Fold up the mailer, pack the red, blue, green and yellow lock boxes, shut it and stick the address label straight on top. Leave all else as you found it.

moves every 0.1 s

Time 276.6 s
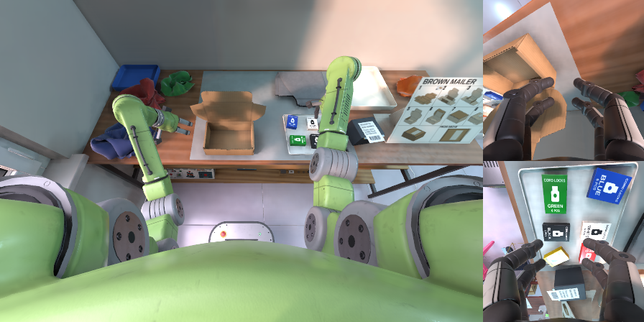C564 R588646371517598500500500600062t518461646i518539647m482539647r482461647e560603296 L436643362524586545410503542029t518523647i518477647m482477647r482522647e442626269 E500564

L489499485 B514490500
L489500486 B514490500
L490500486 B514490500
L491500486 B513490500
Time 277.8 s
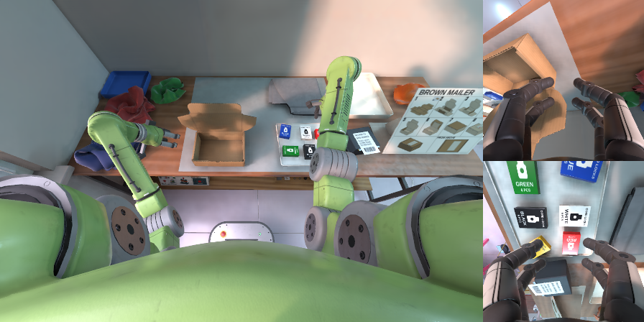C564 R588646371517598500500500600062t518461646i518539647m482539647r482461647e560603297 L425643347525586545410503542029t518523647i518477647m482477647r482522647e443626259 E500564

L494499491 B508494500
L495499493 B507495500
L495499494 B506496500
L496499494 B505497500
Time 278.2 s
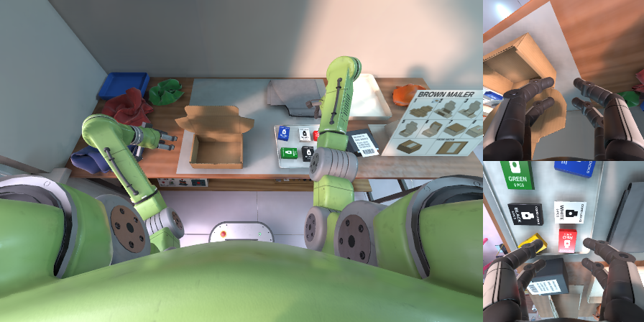C564 R588646371517598500500500600062t518461646i518539647m482539647r482461647e560603297 L423643345524586545410503542029t518523647i518477647m482477647r482522647e443626259 E500564

L497500495 B504497500
L498500496 B503498500
L498500497 B502498500
L499499498
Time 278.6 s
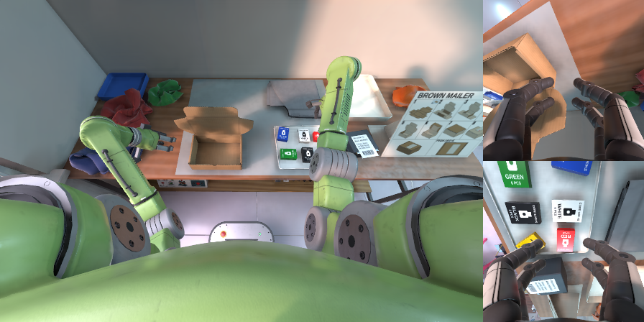C564 R588646371517598500500500600062t518461646i518539647m482539647r482461647e560603297 L422643343525586545410503543029t518523647i518477647m482477647r482522647e443626258 E500564

hold
hold
hold
R503504500
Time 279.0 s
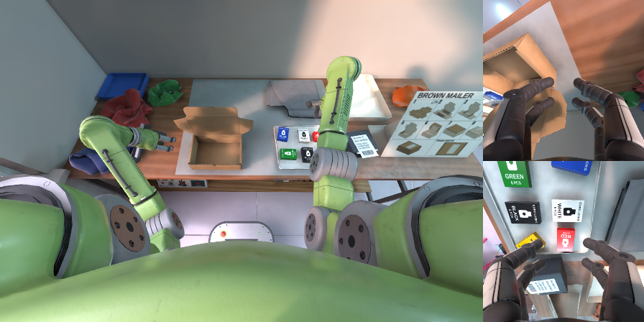C564 R589646371517598500500500600062t518461646i518539647m482539647r482461647e561603297 L422643343525586545410503543029t518523647i518477647m482477647r482522647e443626258 E500564

R506511501500501500500t500499500i500501500m500501500r500499500
R511519501500502500500
R514524501500503500500i500502500m500502500r500498500
R515527501501503500500t500499500
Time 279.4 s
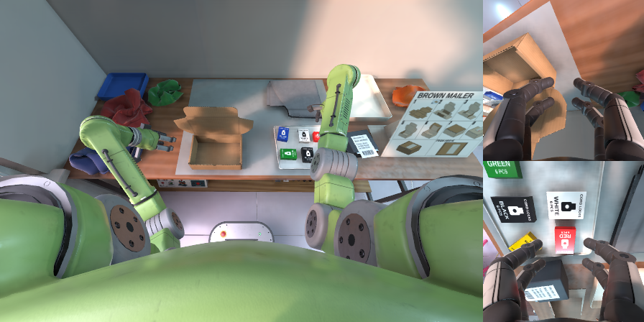C564 R593655372517599499503500600064t518460646i518540647m482540647r482460647e562605298 L422643343525586545410503543029t518523647i518477647m482477647r482522647e443626258 E500564

R514528501501503500500
R512529500
R509530500500501499500
R507527500501501499500
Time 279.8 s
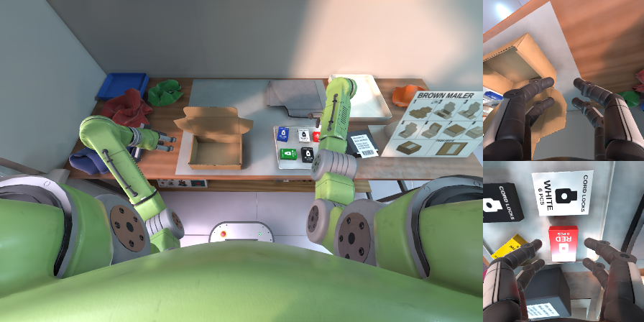C564 R598667373517598498506501600065t518460646i518540647m482540647r482460647e565609299 L422643343524586545410503543029t518523647i518477647m482477647r482522647e443626258 E500564

R505522499
R503516498501500500500
R501511499
R500506499
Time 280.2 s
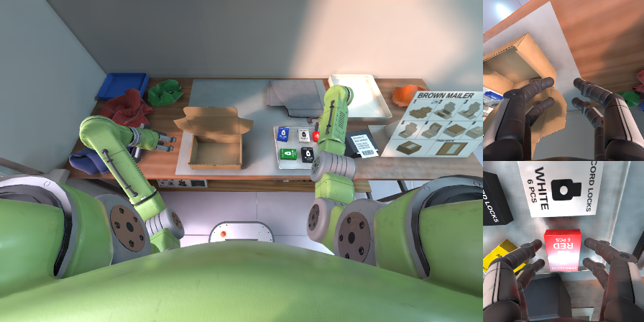C564 R599674373517598499507500600065t518460646i518540647m482540647r482460647e565612299 L422643343524586545410503543029t518523647i518477647m482477647r482522647e443626258 E500564

hold
hold
Rt500503500i500497500m500497500r500503500
Rt500508500i500491500m500492500r500508500
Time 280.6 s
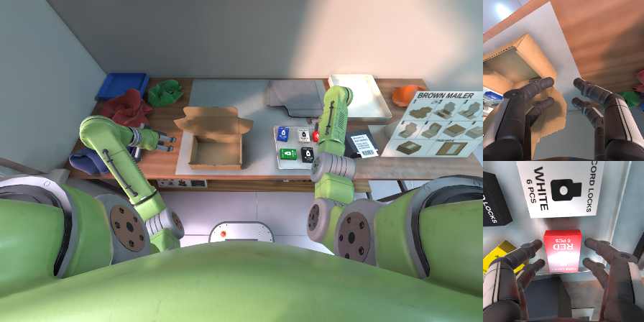C564 R599674373517598500507499600064t518461646i518540647m482539647r482461647e565612299 L422643343525586545410503543029t518523647i518477647m482477647r482522647e443626258 E500564

Rt500512500i500488500m500488500r500512500
Rt500501500i500498500m500498500r500502500
Rt500505499i500493499m500493499r500507499
Rt500508498i500487497m500487497r500513497
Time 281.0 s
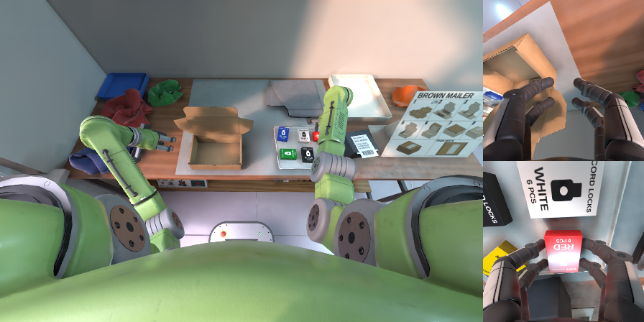C564 R599674372517598500507499600050t518467646i518533646m482533647r482467646e565612299 L422643343525586545410503543029t518523647i518477647m482477647r482522647e443626258 E500564

Rt500513497i500482496m500482496r500518496
Rm500483496
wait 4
R501499499
hold
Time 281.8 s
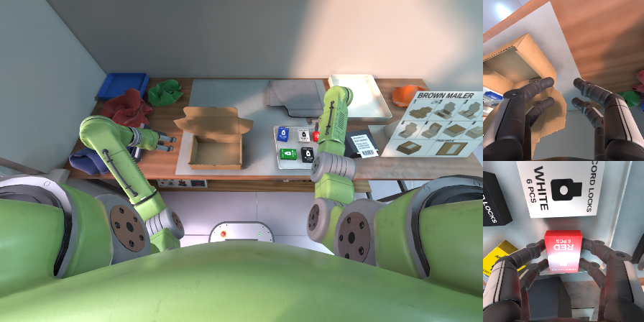C564 R600674372517598499507500600047t518469646i518532646m482531646r482469646e565612299 L422643343525586545410503543029t518523647i518477647m482477647r482522647e443626258 E500564

hold
hold
R499490499500499500500
R498480498500497500500
R494466497501495500500
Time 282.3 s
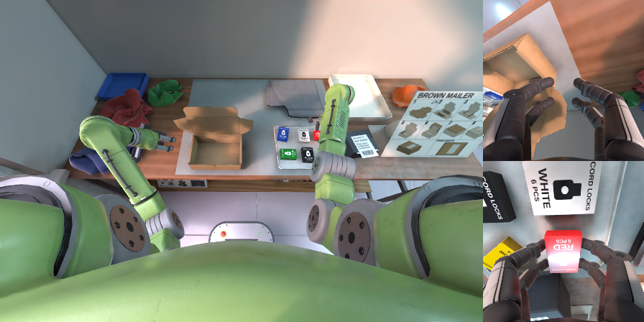C564 R599672372517598499505500600047t518469646i518532646m482531646r482469646e565611298 L422643343524586545410503543029t518523647i518477647m482477647r482522647e443626258 E500564

R489458494500492500500
R479462491500488501500
R470473487500484501500
R464485485500482501500
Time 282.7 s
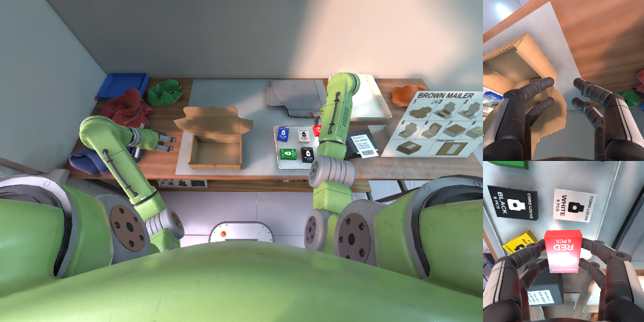C564 R591656369517599504488498599046t518469646i518532646m482531646r482469646e561610293 L422643343524586545410503543029t518523647i518477647m482477647r482522647e443626258 E500564

R462492485500482501500
R462497485500482502500
R462498485500482502500
R462497485500481501500
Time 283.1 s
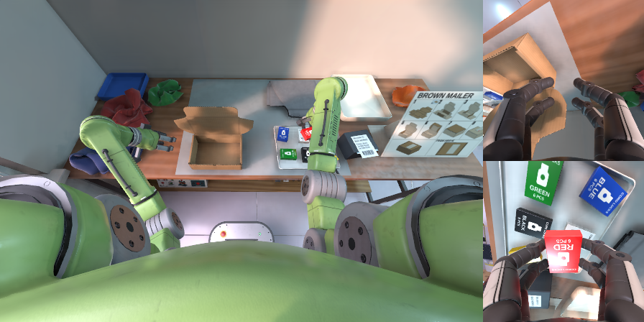C564 R578654364514599508466497594046t518469646i518532646m482531646r482469646e555613284 L422643344525586545410503543029t518523647i518477647m482477647r482522647e443626258 E500564

R462496484500481501500
R461497484501481502500
R461497485501482502500
R461497486500482501500
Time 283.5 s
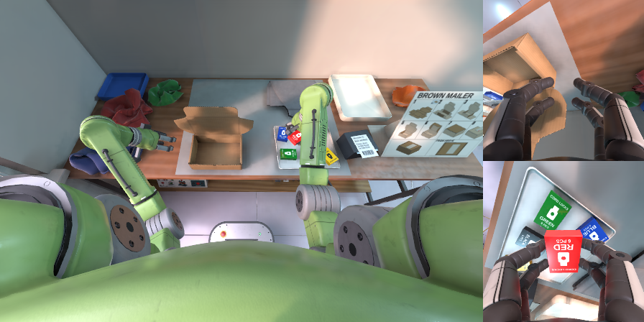C564 R559652357510599514439495579046t518469646i518531646m482531646r482469646e550615275 L422643344525586545410503543029t518523647i518477647m482477647r482522647e443626258 E500564

R462496486500482501500
R462496485500481502500
R462496484500481502500
R463497484501482501500
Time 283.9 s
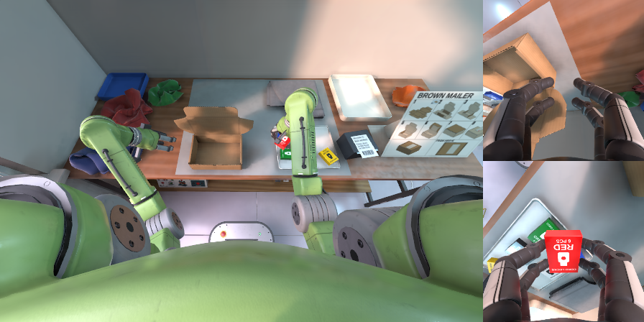C564 R543651351505599516420494560046t518469646i518531646m482531646r482469646e547616268 L422643344525586545410503543029t518523647i518477647m482477647r482522647e443626258 E500564

R462497485501482501500
R459497487500482502500
R455498489500483502500
R452499492500485501500
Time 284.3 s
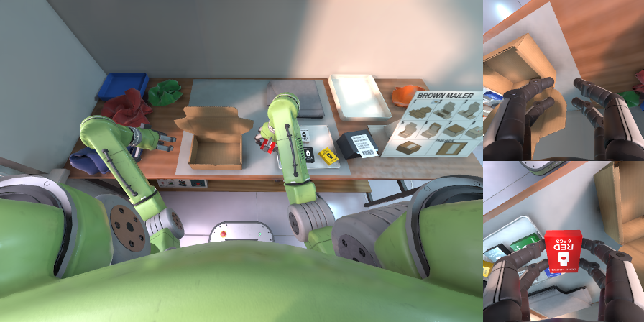C564 R526650346499598518408492538046t518469646i518531646m482531646r482469646e545616265 L422643344525586545410503543029t518523647i518477647m482477647r482522647e443626259 E500564

R450499496500487501500
R450500499500490501500
R451500501501492502500
R451500502501492502500
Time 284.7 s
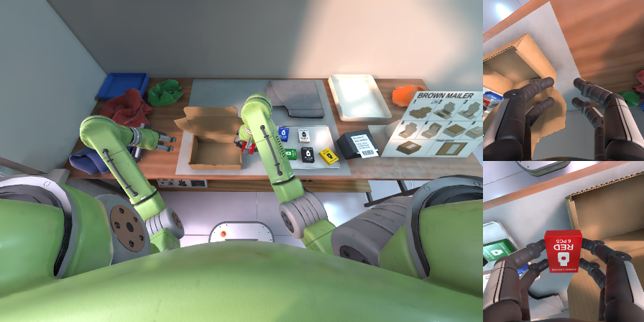C564 R505650345496598518403492523046t518469646i518531646m482531646r482469646e539615268 L422643344524586545410503543029t518523647i518477647m482477647r482522647e443626258 E500564

R450500502501492501500
R450501502500493501500
R450500502500493501500
R451500502501493501500
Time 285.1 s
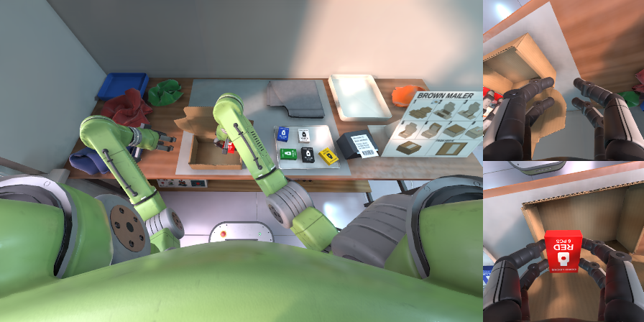C564 R483650346494598517401491512046t518469646i518531646m482531646r482469646e530612275 L422643344524586545410503542029t518523647i518477647m482477647r482522647e443626258 E500564

R451500502501493502500
R453503503501493502500
R456509503501493502500
R472524502501495501500
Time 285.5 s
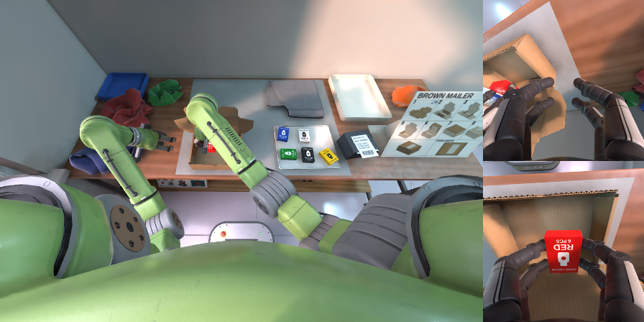C564 R463652347491598517400490502046t518469646i518531646m482531646r482469646e520610281 L422643344524586545410503542029t518523647i518477647m482477647r482522647e444626258 E500564

R488538501
R499542501
R502535501
R503527501
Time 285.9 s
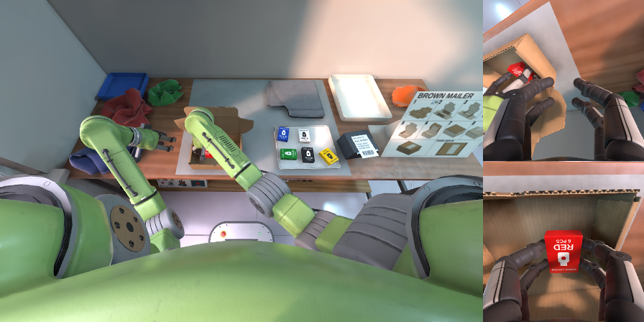C564 R460668348490598517400490500046t518469646i518531646m482531646r482469646e518615281 L423643344525586545410503543029t518523647i518477647m482477647r482522647e444626258 E500564

R502519500
R501510500
hold
hold
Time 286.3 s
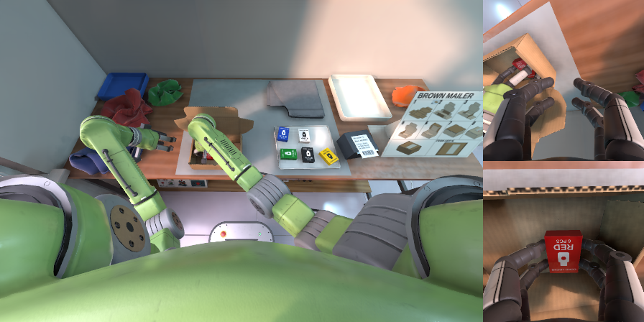C564 R460673348490598518401490500046t518469646i518531646m482531646r482469646e519616281 L423643344525586545410504543029t518523647i518477647m482477647r482522647e444626258 E500564

hold
hold
hold
R502499499
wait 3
Rt500505499i500492499m500492498r500508498
R502499499t500499500i500499500m500499500r500501500
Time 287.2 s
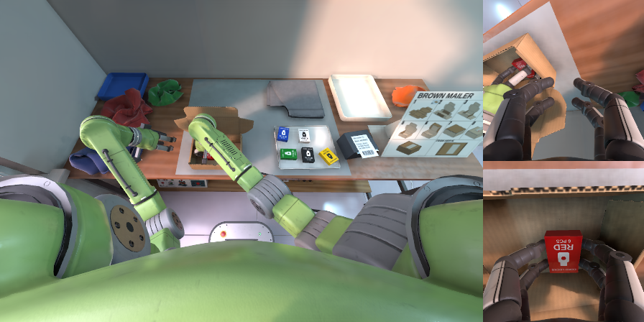C564 R460673348490598518401490500047t518469646i518531646m482531646r482469646e519617280 L423643344525586545410503543029t518523647i518477647m482477647r482522647e444626258 E500564

Ri500501500m500501500r500499500
R501498499t500498500i500502500m500502500r500498500
R501491499t500498500i500502500m500502500r500498500
R501481498t500497500i500503500m500503500r500498500
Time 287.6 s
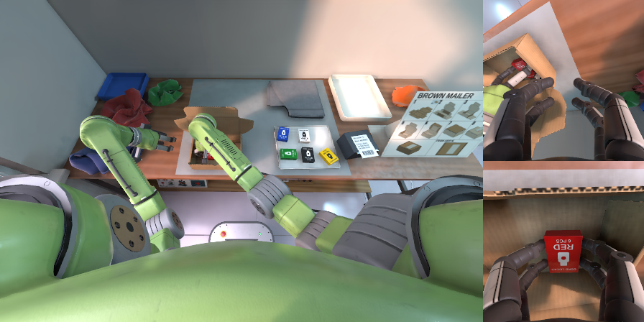C564 R460672348490598518401490500051t518467646i518534646m482533646r482466646e519616280 L423643344525586545410504543029t518523647i518477647m482477647r482522647e444626258 E500564

R502467497t500498500r500498500
R505458497
R515458497t500499500
R527468497499501499500i500501500m500502500r500498500
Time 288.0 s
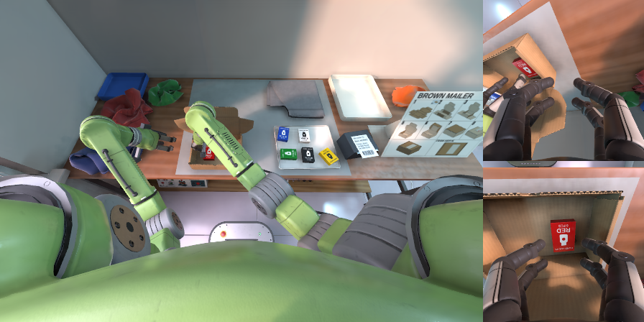C564 R463657347490598518401489500055t518465646i518536646m482535646r482465646e521612280 L423643344525586545410504543029t518523647i518477647m482477647r482522647e444626258 E500564

R539481497498502499500t500499500
R546492497497502499500
R549498497498503499500
R550499497498503498500t500499500i500501500
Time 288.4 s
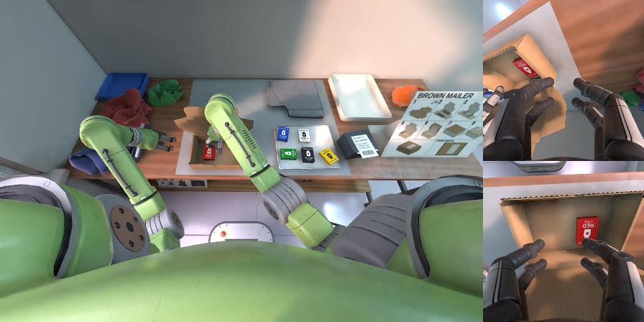C564 R478652346490598516401490503057t518464646i518536646m482537646r482463646e529612276 L423643344525586545410504543029t518523647i518477647m482477647r482522647e444626258 E500564

R549498496498502498500
R550498496498502498500
R550499497498502498500
R551500498498503498500t500499500i500501500m500501500r500499500
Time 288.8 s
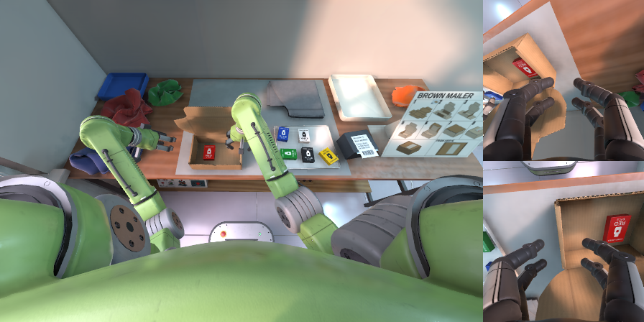C564 R501651345493599514401492506058t518463646i518537646m482537646r482463646e538613271 L422643344525586545410504543029t518523647i518477647m482477647r482522647e443626258 E500564

R550500501498503498500
R549500505498503498500
R547502511498503498500
R545504518498503498500
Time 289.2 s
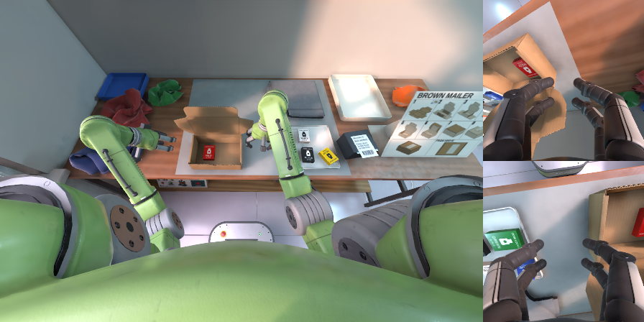C564 R521651348495599512401494511059t518462646i518537646m482537646r482463646e543613270 L422643344525586545410503543029t518523647i518477647m482477647r482522647e443626259 E500564

R541506525498503498500
R538507529498503498500
R535508532498503498500
R534508533498504498500
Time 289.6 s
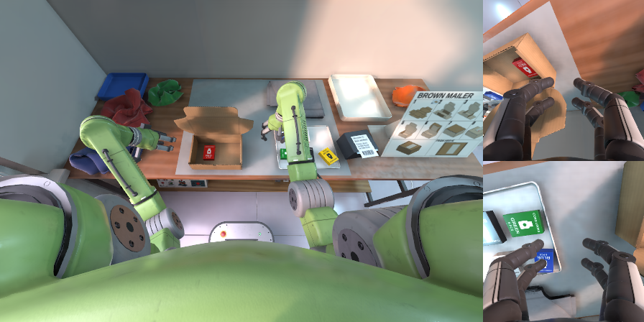C564 R535654358497600508401496514059t518462646i518537646m482537646r482463646e546612280 L422643344525586545410503543029t518523647i518477647m482477647r482522647e443626258 E500564

R534508533499504498500
R532509532499503498500
R526514527500502498500
R518518520
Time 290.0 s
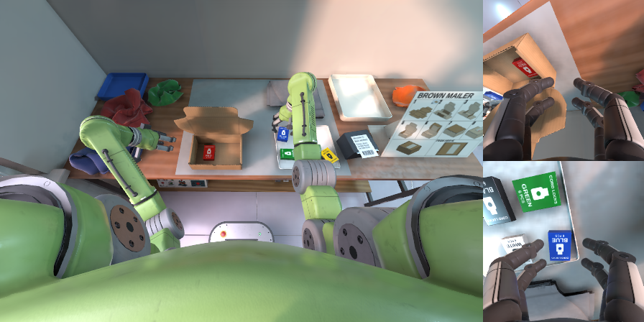C564 R549658371500600505402499519059t518462646i518537646m482538646r482463646e549609294 L422643343524586545410503543029t518523647i518477647m482477647r482522647e443626258 E500564

R510518512501501499500
R505514507
R501508503
hold
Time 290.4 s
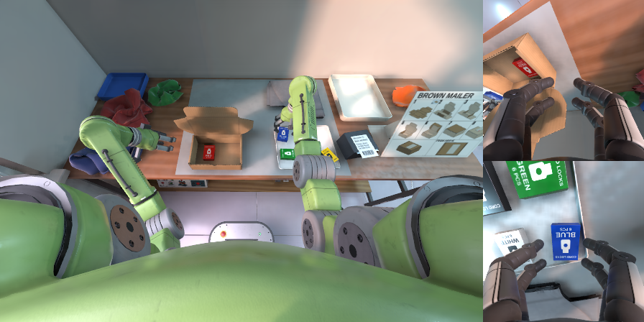C564 R553666376501600505402500520059t518462646i518537646m482538646r482463646e550611297 L422643343525586545410503543029t518523647i518477647m482477647r482522647e443626258 E500564

hold
hold
R500500499
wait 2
R499500499
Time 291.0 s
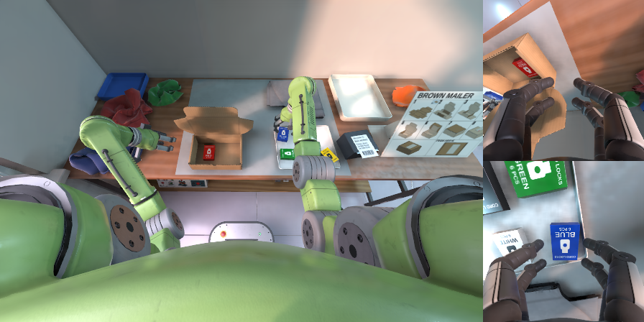C564 R553666377501600505402500520059t518462646i518537646m482538646r482463646e550611296 L422643343525586545410503543029t518523647i518477647m482477647r482522647e443626258 E500564

hold
hold
hold
R501507502500501500500t500502500i500497500m500497500r500503500
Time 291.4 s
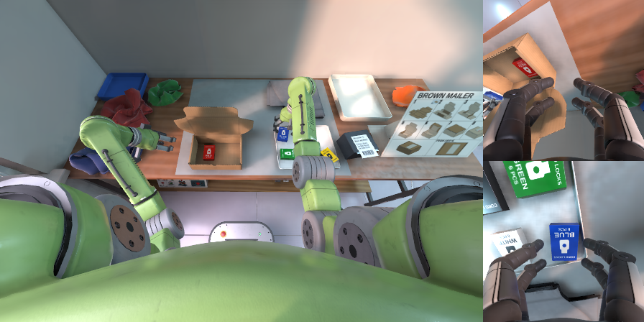C564 R553666377501600505402500520059t518462646i518537646m482537646r482463646e550611296 L422643343525586545410503543029t518523647i518477647m482477647r482522647e443626258 E500564

R501514505500502500500t500506500i500491499m500491499r500509499
R500515504t500502500i500497500m500497500r500503500
R500512501t500499501i500501501m500501501r500498501
R500509499m500504501
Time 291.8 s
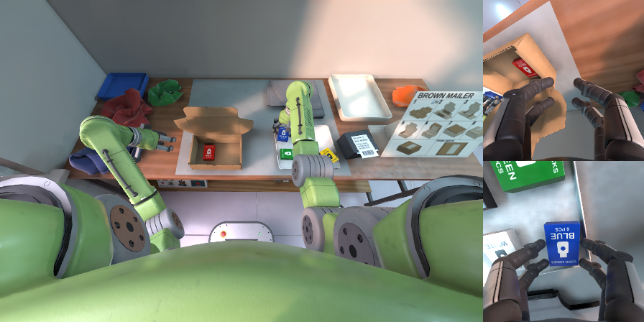C564 R553672378501600505402500522054t518464647i518534646m482534647r482465647e550612298 L422643343525586545410503543029t518523647i518477647m482477647r482522647e443626258 E500564

R500506499
R500503499r500499500
Ri500502500m500501500
Ri500503500
Rt500503500i500498500m500497500r500503500
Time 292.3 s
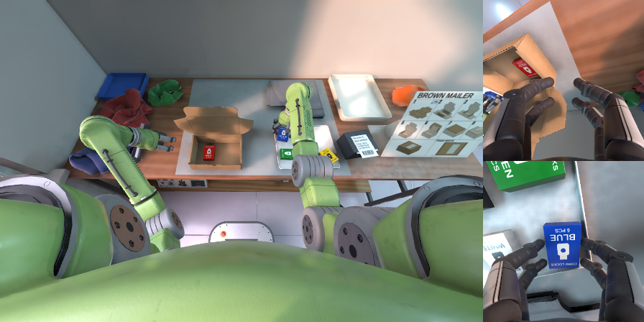C564 R553674379501600505402500522055t518463647i518534646m482536647r482464647e550613298 L422643343525586545410503543029t518523647i518477647m482477647r482522647e443626258 E500564

Rt500505500i500495501m500495500r500505500
R499500499t500506500i500495501m500495500r500505500
Rt500506500i500495500m500495500r500505500
Rt500503499i500497499m500497499r500504499
Rt500507498i500490498m500490498r500510498
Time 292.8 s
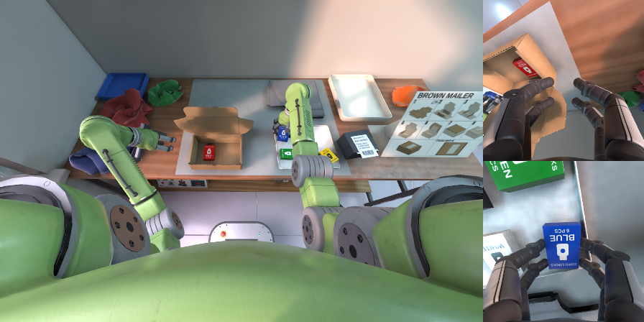C564 R552674379501600505402500522049t518467647i518531647m482532647r482467647e550613298 L422643343525586545410503543029t518523647i518477647m482477647r482522647e443626258 E500564

Rt500512497i500484496m500484496r500517496
Rt500513497i500482495m500482496r500518496
Ri500482495
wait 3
R501498499
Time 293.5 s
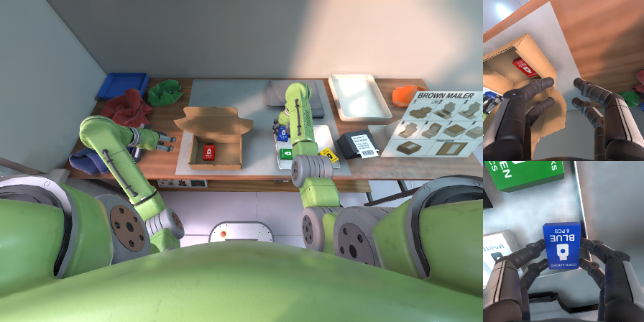C564 R552674378501600505402500522046t518468647i518530646m482531646r482469647e550613298 L422643343525586545410503543029t518523647i518477647m482477647r482522647e443626258 E500564

hold
hold
hold
R500496499
R500491499
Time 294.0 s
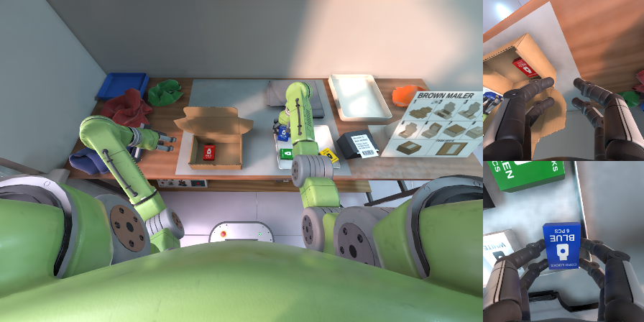C564 R553672378501600505402500522046t518468647i518530646m482531646r482469647e550613298 L422643343525586545410503543029t518523647i518477647m482477647r482522647e443626258 E500564

R500486499
R500484499
R500488499
hold
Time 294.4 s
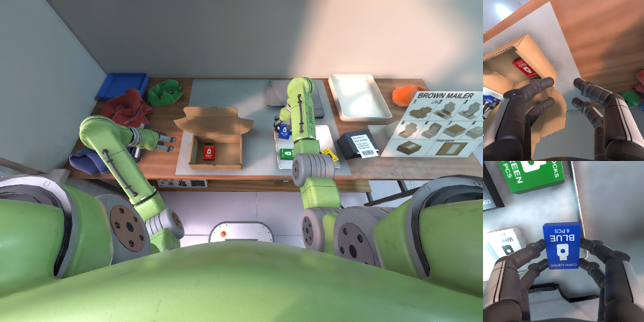C564 R552668378501600505402500522046t518468647i518530646m482531646r482469647e550611298 L422643343525586545410503543029t518523647i518477647m482477647r482522647e443626258 E500564

hold
hold
R499492498
R497483495
R492474489
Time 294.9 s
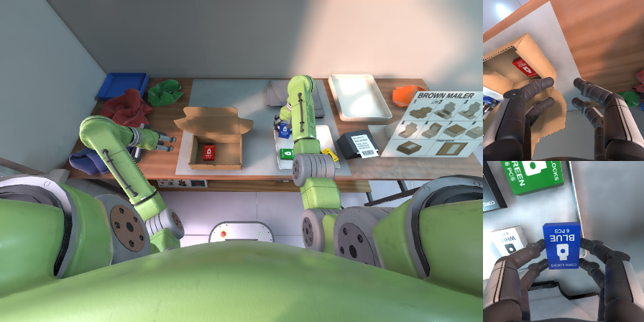C564 R552664378501600505402500522046t518468647i518530646m482531646r482469647e550610297 L422643343525586545410503543029t518523647i518477647m482477647r482522647e443626258 E500564

R486470483501498500500
R479475477501496500500
R474484472501495500500
R472490469501495500500
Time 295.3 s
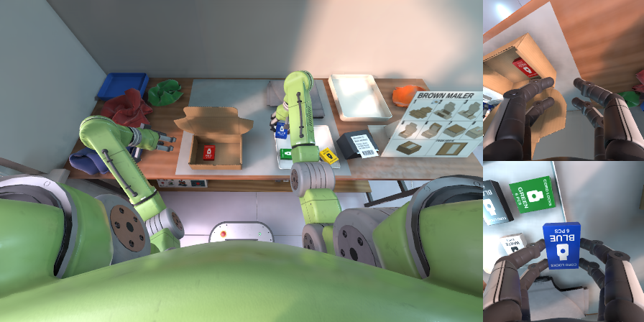C564 R544655369501600508402500518046t518468647i518530646m482531646r482469647e547609289 L422643343525586545410503543029t518523647i518477647m482477647r482522647e443626258 E500564

R471492468501495500500
R471493468501494500500
R470493468501494500500
R469493470502494500500
